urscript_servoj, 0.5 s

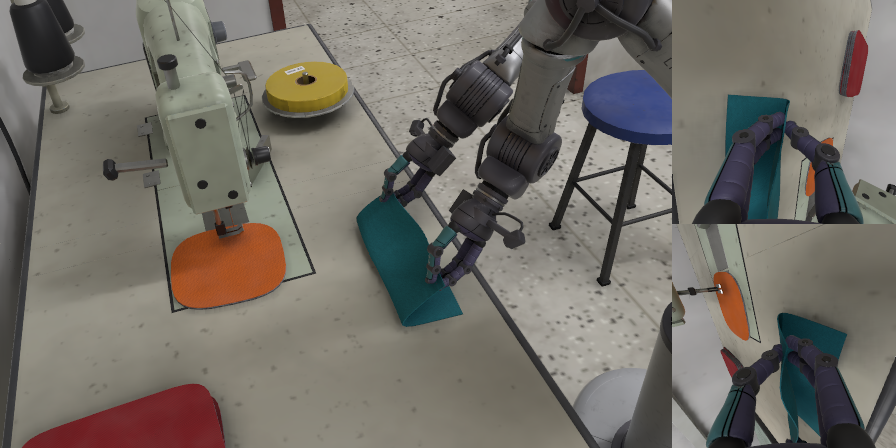R joints 99 -8 65 69 -107 -32 -130, 432 148 49, 50 51 -70, -50 -49 -72, 0, tips 0 -4 98, 8 7 99, -8 8 99. L joints 139 1 10 128 -99 -53 -30, 319 264 50, 32 67 -67, 49 49 72, 0, tips 0 5 98, 8 -4 99, -8 -5 98. Torso joints 211. Camera 109 777 594, 42 -64 -64, -87 -48 -10
servoj([1.7292, -0.1329, 1.1356, 1.1979, -1.8641, -0.5576, -2.2643]) # right
rq_move(255) # right
set_thumb([0.000, -0.004, 0.098]) # right
set_index([0.008, 0.007, 0.099]) # right
set_middle([-0.008, 0.008, 0.099]) # right
servoj([2.4176, 0.0223, 0.1754, 2.2318, -1.7335, -0.9177, -0.5186]) # left
rq_move(255) # left
set_thumb([0.000, 0.005, 0.098]) # left
set_index([0.008, -0.004, 0.099]) # left
set_middle([-0.008, -0.005, 0.098]) # left
set_torso([0.211])

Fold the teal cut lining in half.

servoj([1.7270, -0.1238, 1.1224, 1.2266, -1.9191, -0.5485, -2.2076]) # right
set_thumb([0.000, 0.014, 0.089]) # right
set_index([0.008, -0.010, 0.092]) # right
set_middle([-0.008, -0.008, 0.092]) # right
servoj([2.4051, 0.0147, 0.1806, 2.2363, -1.7396, -0.9208, -0.4967]) # left
set_thumb([0.000, -0.011, 0.089]) # left
set_index([0.008, 0.010, 0.092]) # left
set_middle([-0.008, 0.007, 0.093]) # left
